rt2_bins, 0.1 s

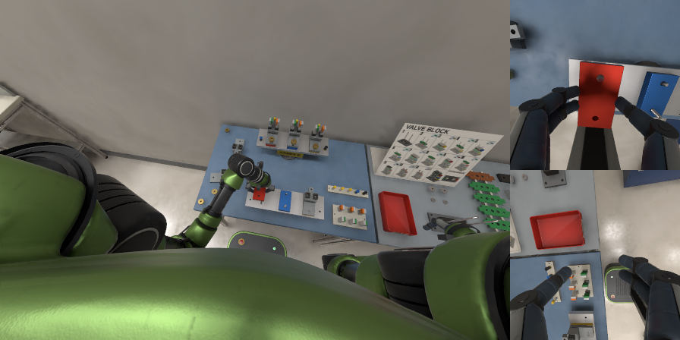R 240 -568 257, 8 -16 -98, -100 0 -8, 67, tips 0 -43 145, 12 42 146, -12 42 146. L 357 41 131, 0 0 -100, 1 -100 0, 48, tips 0 36 144, 12 -29 146, -12 -29 146. Base. Camera 92 10 884, 43 8 -90, 19 -98 0

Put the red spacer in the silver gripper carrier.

0 128 128 128 128 128 128 118 128 128 128 128 128 128 128 128 128 127 128 124 128 128 128 188 128 128 128 128 128 128 128 128 128 128 128 128
